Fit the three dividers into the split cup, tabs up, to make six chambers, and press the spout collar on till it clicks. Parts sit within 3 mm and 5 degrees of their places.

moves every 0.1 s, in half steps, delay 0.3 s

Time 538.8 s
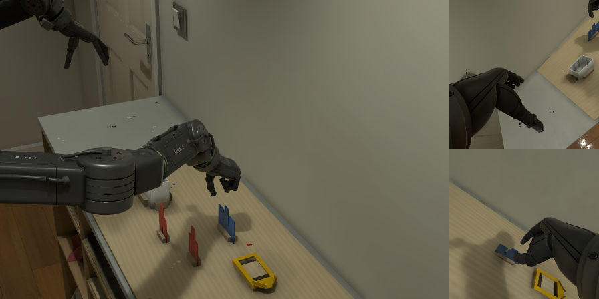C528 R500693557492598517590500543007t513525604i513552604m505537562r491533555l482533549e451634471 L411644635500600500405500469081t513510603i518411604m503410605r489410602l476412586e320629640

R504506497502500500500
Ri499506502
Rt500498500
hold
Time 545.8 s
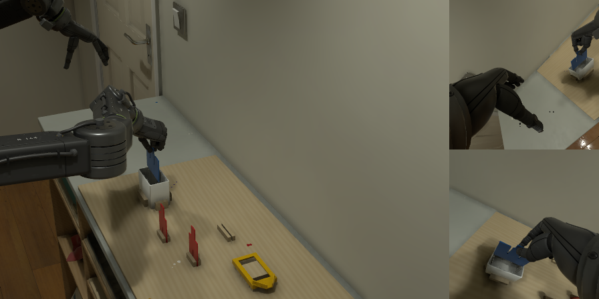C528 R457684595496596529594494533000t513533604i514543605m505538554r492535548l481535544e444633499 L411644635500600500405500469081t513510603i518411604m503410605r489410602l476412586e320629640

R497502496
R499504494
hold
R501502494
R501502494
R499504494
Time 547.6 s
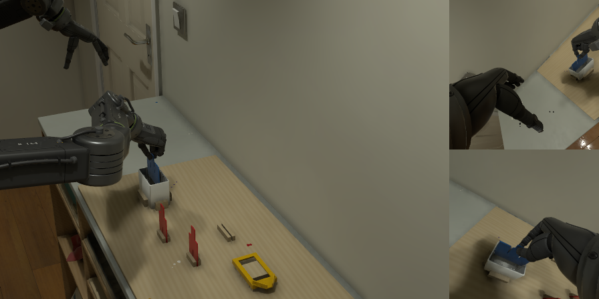C528 R456690596499597523594493533000t513533604i514543605m505538554r492535548l481535544e442639502 L411644635500600500405500469081t513510603i518411604m503410605r489410602l476412586e320629640

R499512496
R499512496
R497512496
R497512496
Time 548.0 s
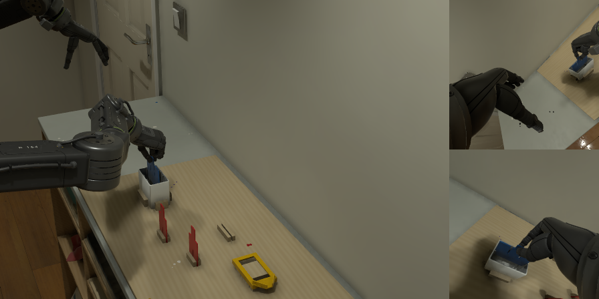C528 R456692596499597523594493533000t513533604i514543605m505538554r492535548l481535544e441641502 L411644635500600500405500469081t513510603i518411604m503410605r489410602l476412586e320629640

R498512498
R500512498
R500512498
R499512496
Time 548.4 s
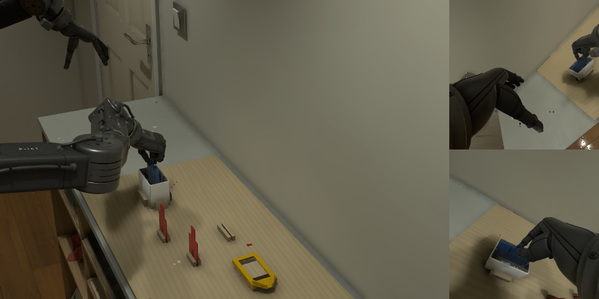C528 R456694596499597523594493533000t513533604i514543605m505538554r492535548l481535544e441643502 L411644635500600500405500469081t513510603i518411604m503410605r489410602l476412586e320629640

R499512496
R499512496e494518501
R499512496e492524502
R499512496e492524502
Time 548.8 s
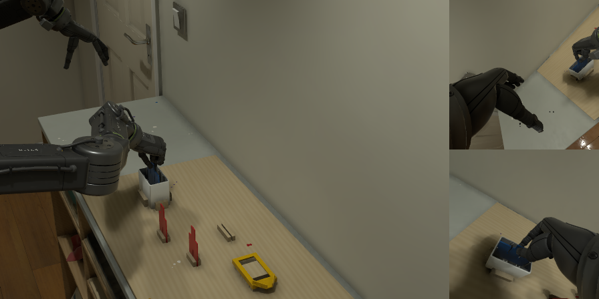C528 R456697596499597523594493533000t513533604i514543605m505538554r492535548l481535544e440644502 L411644635500600500405500469081t513510603i518411604m503410605r489410602l476412586e320629640

R500512498e492520502
R498512498
R498514498t502507498i501494498
R498512498
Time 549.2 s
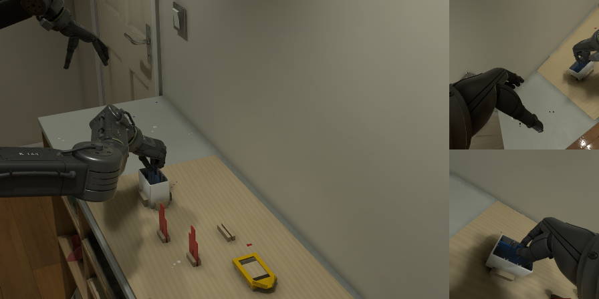C528 R456699596499597522594493533000t513533604i514543605m505538554r492535548l481535544e440647502 L411644635500600500405500469081t513510603i518411604m503410605r489410602l476412586e320629640

R500510498
R499510496
hold
R497504496
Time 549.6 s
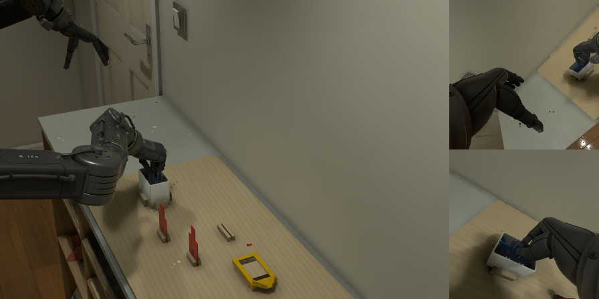C528 R456701596499597523594493533000t513533604i514544605m505538554r492535548l481535544e439649502 L411644635500600500405500469081t513510603i518411604m503410605r489410602l476412586e320629640

hold
hold
hold
Rt501506498
Rt500503499i500497499
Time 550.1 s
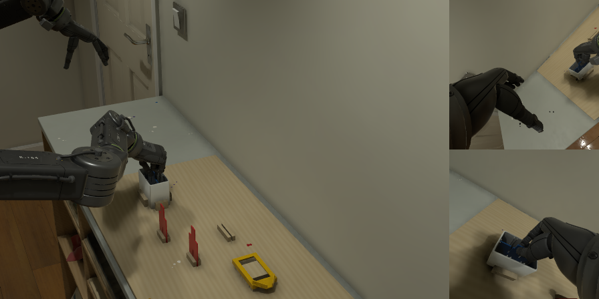C528 R456702596499597523594493533000t513533604i514544605m505538554r492535548l481535544e439650502 L411644635500600500405500469081t513510603i518411604m503410605r489410602l476412586e320629640

R498498498t500499500i500501500
R498494498
R500486498t500498500i500502500
R499474494t501498500i500502500
R502468479498500500500t500496500i499504500
R505464458494498499500t500498500m500500502r500500501l500500501
R514464432490496500500t500493500i499508500
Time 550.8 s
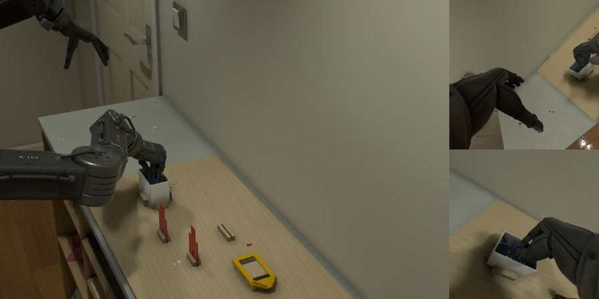C528 R456700596499597523594493533000t513531604i514546605m505538554r492535548l481535544e439649502 L411644635500600500405500469081t513510603i518411604m503410605r489410602l476412586e320629640

R519466408487494499500t500495500m500498504r500497503l501498503e543456432
R524472391484492499500m500500503r500497503l500499503e546444417
R526478380481490498500m500500502r500498503e543430415
R525486378479490498500i500501500m500500502l500500501e537414414
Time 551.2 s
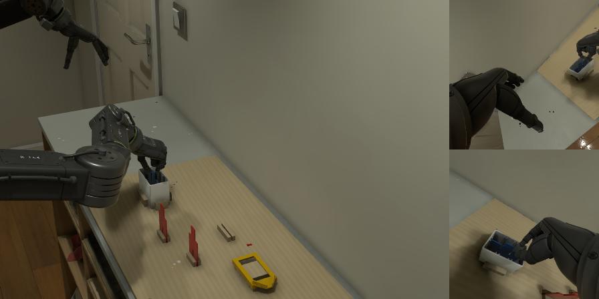C528 R458695587499598519594494535007t513525604i513553605m505537556r492535550l482535545e444645495 L411644635500600500405500469081t513510603i518411604m503410605r489410602l476412586e320629640

R525490378479490498500m500500502r500501503l501499503e528418420
R524494389482492500500r500501503e519436426
R521498404484494501500m500500502r500500501l500500501e512458432
R515502427488496501500r500501501l500500501
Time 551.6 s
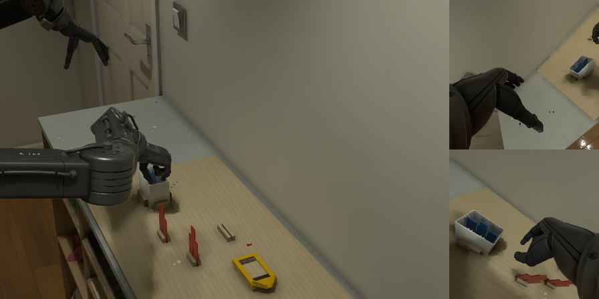C528 R462693569501600509591496541009t513524604i513555605m506537559r492533553l482533548e450633481 L411644635500600500405500469081t513510603i518411604m503410605r489410602l476412586e320629640

R512504448m500500502
R506504470
hold
R500500492498500500500
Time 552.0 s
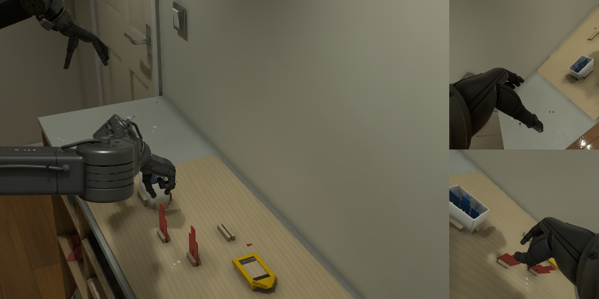C528 R465693556500600502590499543009t513524604i513555605m506537561r492534555l482533550e452628471 L411644635500600500405500469081t513510603i518411604m503410605r489410602l476412586e320629640

hold
hold
hold
R500510498
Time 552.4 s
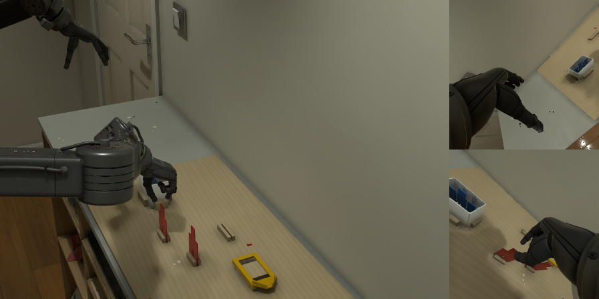C528 R465693554500600501590500543010t513524604i513555605m506537562r492534555l482533550e452628470 L411644635500600500405500469081t513510603i518411604m503410605r489410602l476412586e320629640

R500522498t500502500i500498500
R500532498t500503500i500496499l500500499
R500534498t500501500i500498500l501500500
R498526498t500503500i500495500
Rt499503500
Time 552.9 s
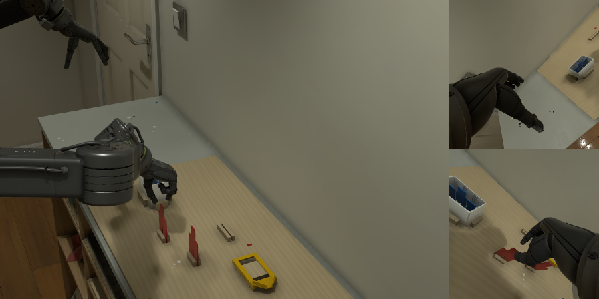C528 R465695554500600501590500543008t513525604i513554605m506537562r492534555l482533550e452630470 L411644635500600500405500469081t513510603i518411604m503410605r489410602l476412586e320629640

Rt500503500i501495500
Rt500503500i501495500
Rt500503500i500495500
Rt500503501i500495500
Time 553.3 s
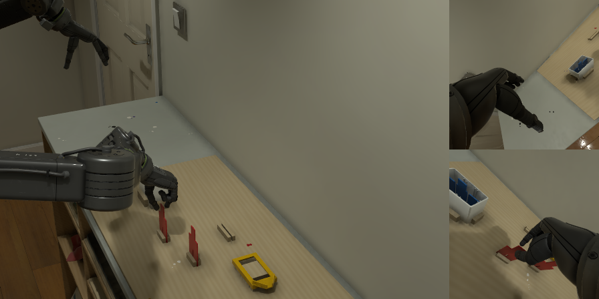C528 R465699554500600501590500543003t513528604i513549605m506537562r492534555l483533550e451632471 L411644635500600500405500469081t513510603i518411604m503410605r489410602l476412586e320629640

Rt500503500i501496499
R500496498t500504500
R500486498t500502499i500497499
R500472498500498500500t501507498i501493498m500500499r500500499l500500499
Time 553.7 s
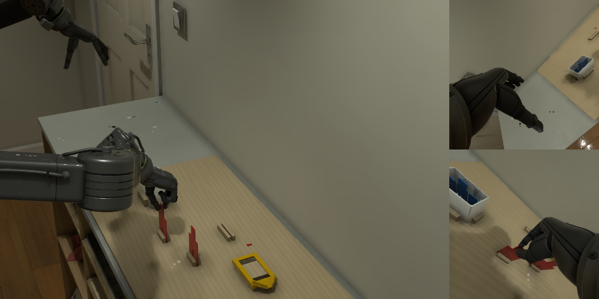C528 R465699554500600501590500543000t513531605i514545606m506537562r492534555l483533550e451632471 L411644635500600500405500469081t513510603i518411604m503410605r489410602l476412586e320629640

R496458503500490500500t500508497i501491497m500500497r500500497l500500498
R494448509502478498500t501507498e503464493
R487440525503462495500t501508497m500500497l500500498
R482436541503448493500m500500497r500500498l500500498
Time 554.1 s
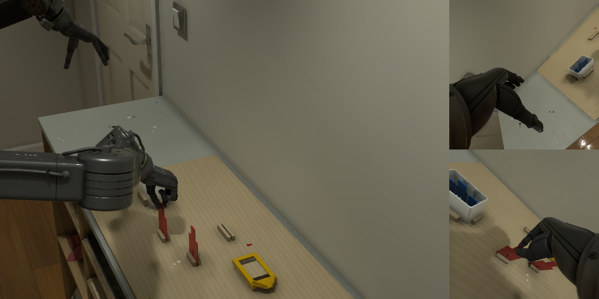C528 R465697554500600501590500544000t513532604i514543606m506537562r492534555l483533550e451630470 L411644635500600500405500469081t513510603i518411604m503410605r489410602l476412586e320629640

R479440554502438491500r500500498
R476446562504432491500
R475454565504430491500t501507498m500500497r499500498l500500498e497470523
R475460565506428491500
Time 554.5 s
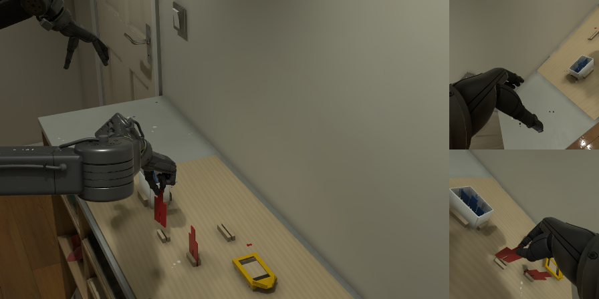C528 R464688559502600502579497562000t513532604i514543605m506537558r492534552l482533547e452624470 L411644635500600500405500469081t513510603i518411604m503410605r489410602l476412586e320629640

R475466565506428491500
R475468567506428491500r500501499l500501499
R476472569505428493500
R478474570507430492500
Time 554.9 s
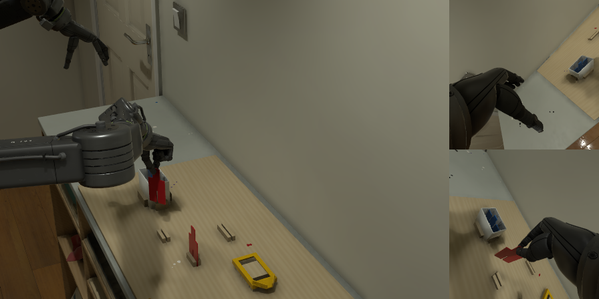C528 R460681570506600505549493587000t512532604i514543605m506537555r491534550l482533545e451620474 L411644635500600500405500469081t513510603i518411604m503410605r489410602l476412586e320629640

R477478574507430492500
R475484577506430491500r500501499l500501499
R473492577506434491500
R474500571507440492500
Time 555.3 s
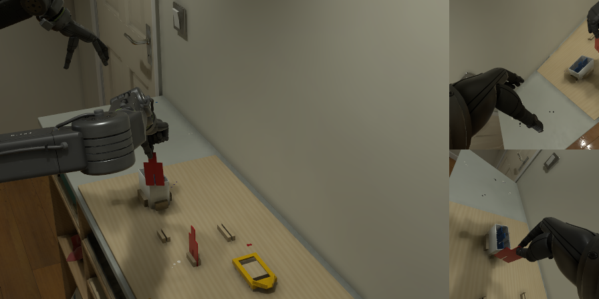C528 R456677581508599509512490599000t512532604i514543605m506537554r492535549l482534544e450620482 L411644635500600500405500469081t513510603i518411604m503410605r489410602l476412586e320629640

R477508556507452494500
R484512538505466495500
R490510521504480497500
R495504507502490498500
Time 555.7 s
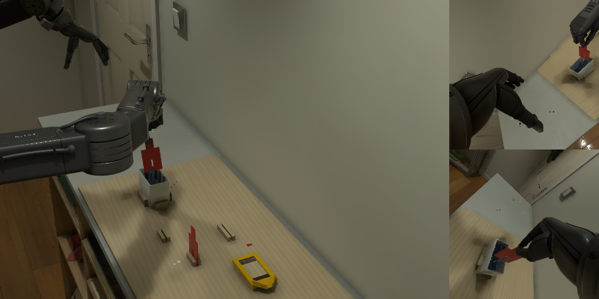C528 R453676594508599514477488597000t512532604i514543605m506537554r492535548l482535544e447628493 L411644635500600500405500469081t513510603i518411604m503410605r489410602l476412586e320629640

hold
hold
hold
hold
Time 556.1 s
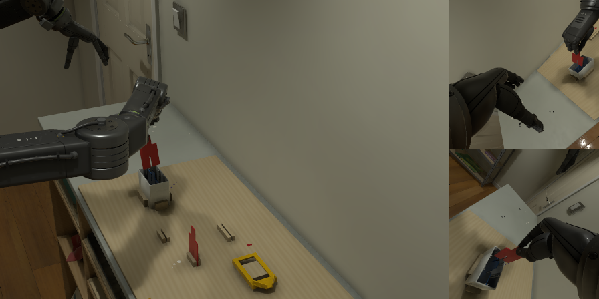C528 R452677598507598516465487593000t512532604i514543605m506537554r492535548l482535544e446631496 L411644635500600500405500469081t513510603i518411604m503410605r489410602l476412586e320629640

R498506498500502498500
R496514501497502495500e495494513
R495520503497504495500
R495518503497504495500
R496514499
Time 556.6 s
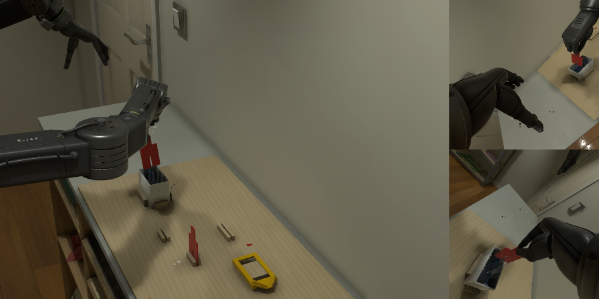C528 R452678598508598516465488593000t512532604i514543605m506537554r492535548l482535544e445631497 L411644635500600500405500469081t513510603i518411604m503410605r489410602l476412586e320629640

hold
hold
hold
Rt502508498
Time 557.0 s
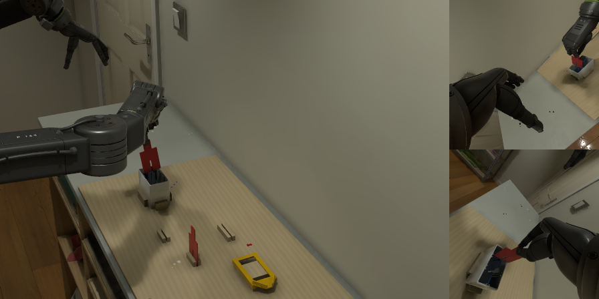C528 R451681599511598514467490594000t512532604i514543605m506537554r492535548l482535544e445631498 L411644635500600500405500469081t513510603i518411604m503410605r489410602l476412586e320629640

hold
hold
R495500497500498498500
R493500497
R493500495
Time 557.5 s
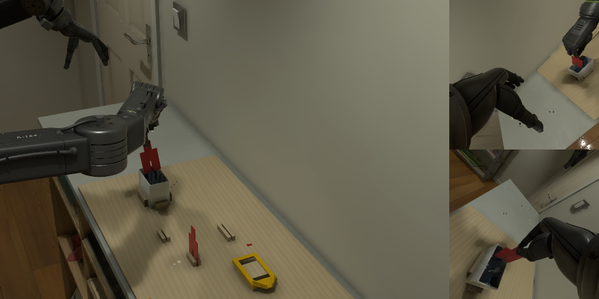C528 R451681598511598514467491594000t513532605i514543605m506537554r492535548l482535544e445631498 L411644635500600500405500469081t513510603i518411604m503410605r489410602l476412586e320629640

R493500495
R493502495
hold
R495504497
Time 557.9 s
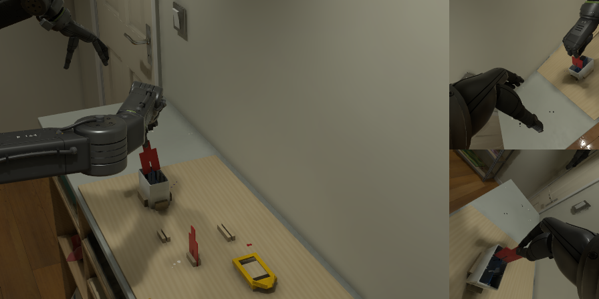C528 R451681598512598514466491594000t513532605i514543605m506537554r492535548l482535544e445631498 L411644635500600500405500469081t513510603i518411604m503410605r489410602l476412586e320629640

R497506496
R500508498500500502500
R504508499499500504500
R508508500496500509500
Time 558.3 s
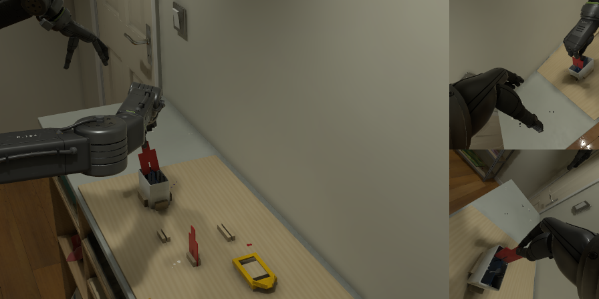C528 R450682598512598514466491594000t513532605i514543605m506537554r492535548l482535544e445631498 L411644635500600500405500469081t513510603i518411604m503410605r489410602l476412586e320628640

R511510502494500511500
R511510504494500511500
R511510504494500511500
R511510504494502511500
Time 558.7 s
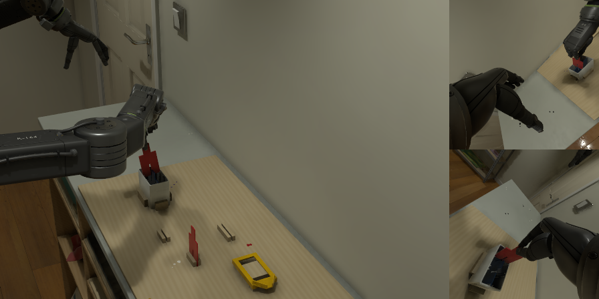C528 R451684599509599512466491594000t513532605i514543605m506537554r492535548l482535544e444633500 L411644635500600500405500469081t513510603i518411604m503410605r489410602l476412586e320628640

R509510502496502511500
R504510501497500507500
R502510498
R498510498
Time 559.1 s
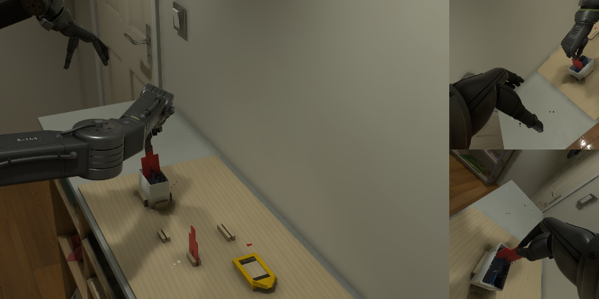C528 R453686600502600509467492594000t513532605i514543605m506537554r492535548l482535544e441636504 L411644635500600500405500469081t513510603i518411604m503410605r489410602l476412586e320628640

R497512496
R499512496
R499512496
R499512496
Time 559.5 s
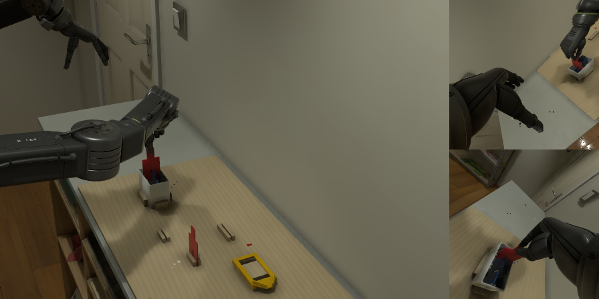C528 R453688600500600508467492594000t513532605i514543605m506537554r492535548l482535544e440637505 L411644635500600500405500469081t513510603i518411604m503410605r489410602l476412586e320628640

R497512496
R497512496
R497512496
R497512496
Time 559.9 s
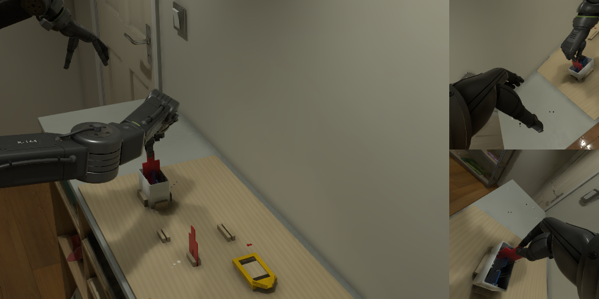C528 R453690600500600508467492594000t513532605i514543605m506537554r492535548l482535544e440638505 L411644635500600500405500469081t513510603i518411604m503410605r489410602l476412586e320628640

R497512496
R500512498500500500500
R500514498
R498512498
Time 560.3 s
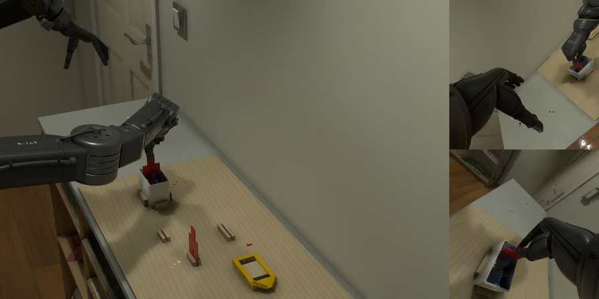C528 R453692600500600508467492594000t513532605i514543605m506537554r492535548l482535544e440640505 L411644635500600500405500469081t513510603i518411604m503410605r489410602l476412586e320628640

R497512496
R497512496
R497514496
R497514496
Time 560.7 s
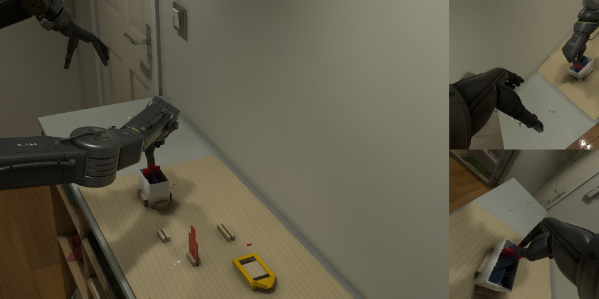C528 R453694600499600508467492594000t513532605i514543605m506537554r492535548l482535544e439641506 L411644635500600500405500469081t513510603i518411604m503410605r489410602l476412586e320628640

R497512496
R497510496
R497508496
R497508496
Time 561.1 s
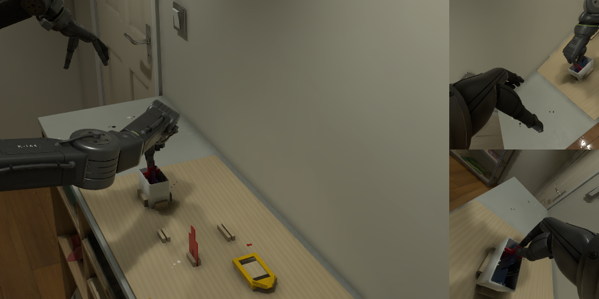C528 R453697600499600508467492594000t513532605i514543605m506537554r492535548l482535544e438643506 L411644635500600500405500469081t513510603i518411604m503410605r489410602l476412586e320628640

hold
hold
R497498496
hold
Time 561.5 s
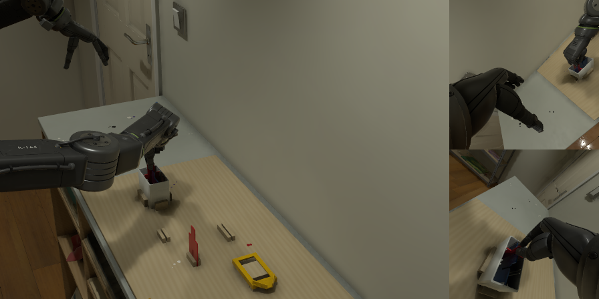C528 R453698600500600508467492594000t513532605i514543605m506537554r492535548l482535544e438643506 L411644635500600500405500469081t513510603i518411604m503410605r489410602l476412586e320628640

hold
hold
hold
hold
Rt501504499i500497499
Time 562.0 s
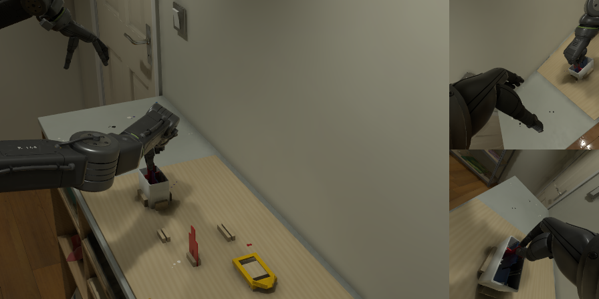C528 R453698600500600508467492594000t513532605i514543605m506537554r492535548l482535544e438643506 L411644635500600500405500469081t513510603i518411604m503410605r489410602l476412586e320628640

R499496496t500501500i500499500
R499494496t500499500i500501500
R500492498t500498500i500501500
R498482498t500498500i500502500
R499472494500502500500t500498500i499504500
R508464478500510500500t501496499i499511499m500500503r500499502l500500501
R518462457500522500500t501501499i499508500m500499504r500498503l500500502
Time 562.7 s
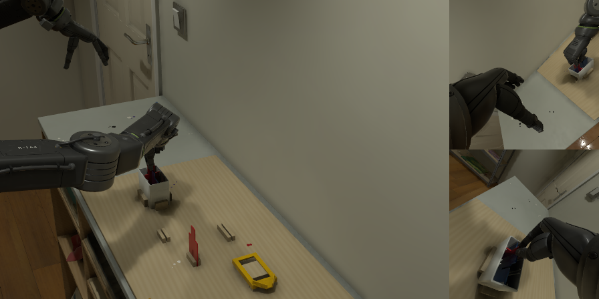C528 R453698600499600508467492594000t512529605i514542605m506537554r492535548l482535544e438643506 L411644635500600500405500469081t513510603i518411604m503410605r489410602l476412586e320628640

R532468428498540502500t500496500i499509499m500500505l501498504
R543476403498554502500t500495500i499509499m500500504r500499503l500499503e555450390
R546486390497564505500t500496500i500505500m500500503l500500502e547440384
R545492386497568505500t500498500i500502500r500500502l500500501e536434390
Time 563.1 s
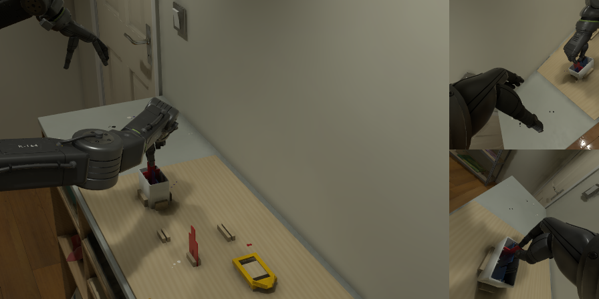C528 R455693596500600508474493596003t513528604i513550605m506536558r492534550l482535545e444639498 L411644636500600500405500469081t513510603i518411604m503410605r489410602l476412586e320628640

R544494389497572507500m500500502r500500502l500500501
R542498391497572505500l500500501
R543500393499574504500r500500502l500500501
R543502395499574504500l501499502
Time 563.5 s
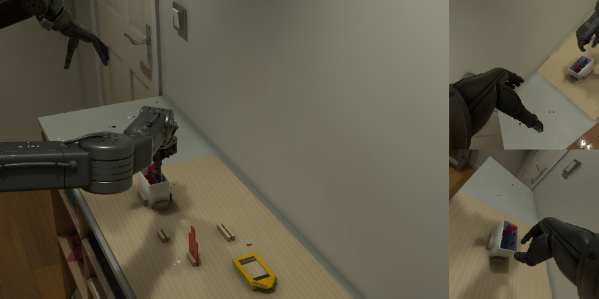C528 R463690580502600506508494599010t513523604i513556605m506536561r492533553l482534548e450629480 L411644635500600500405500469081t513510603i518411604m503410605r489410602l476412586e320629640

R547504394497576505500
R551504391496576503500
R554506386496574503500e498500433
R554508386496572503500
